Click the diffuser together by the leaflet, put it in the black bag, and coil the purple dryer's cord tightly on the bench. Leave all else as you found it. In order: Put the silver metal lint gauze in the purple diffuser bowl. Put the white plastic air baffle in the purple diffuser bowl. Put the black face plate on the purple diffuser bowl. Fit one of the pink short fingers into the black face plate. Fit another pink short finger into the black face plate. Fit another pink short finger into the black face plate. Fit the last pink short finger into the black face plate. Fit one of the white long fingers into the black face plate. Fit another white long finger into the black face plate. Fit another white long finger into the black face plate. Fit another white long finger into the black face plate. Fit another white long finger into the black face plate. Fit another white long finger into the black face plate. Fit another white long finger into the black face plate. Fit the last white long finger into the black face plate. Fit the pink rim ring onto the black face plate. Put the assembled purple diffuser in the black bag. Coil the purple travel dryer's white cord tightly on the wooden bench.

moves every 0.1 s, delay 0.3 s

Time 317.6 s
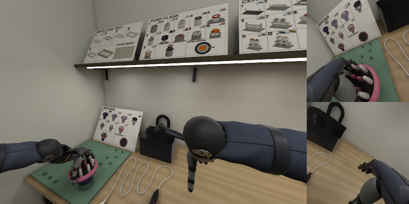C514 R533578315500600500552500585096t515488623i521606624m504606625r487607622l472604602e594534259 L416609346504600503500503400096t514519619i522391623m504391624r488394622l472399604e378534254 E532514

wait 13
Lt500493502i498509503r500504501
Le497506499
L500499500e493518497
Le491526496
Le491529496
Le492529497
Lt497492502e493529499
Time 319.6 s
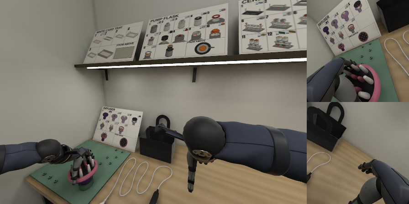C514 R533578315500600500552500585096t515488623i521606624m504606625r487607622l472604602e594534259 L416609346504600503500503400096t516519619i521391623m504391624r488395622l472399604e376537253 E532514

Le494529499
Le495529500
Le497529501
Le498526501
Le498528502
